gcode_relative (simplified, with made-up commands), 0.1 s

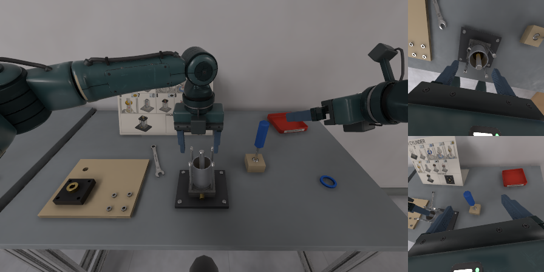R 484 -258 279, 77 28 -57, 34 -94 0, 110. L 467 12 182, 0 1 -100, -1 -100 -1, 76. Base. Head 0 38. Camera 116 -1 496, 79 0 -62, 0 -100 0

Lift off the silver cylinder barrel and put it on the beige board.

T2 G91 G1 X0.8 Y0.0 Z-14.3
